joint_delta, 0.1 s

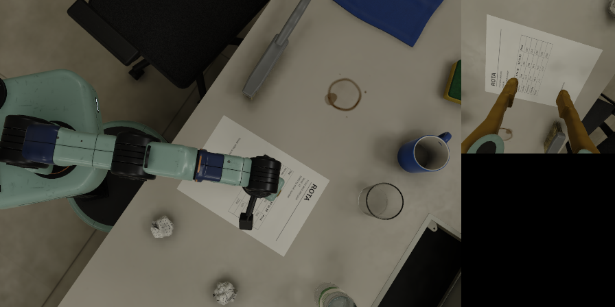R joints 20 65 33 0 82 -67, 450 -140 111, 0 0 -100, -73 68 0, 70. Torso joints 658. Camera 397 -168 1000, 1 11 -99, 98 -19 -1

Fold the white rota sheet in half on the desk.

R500501488500511500500 T477
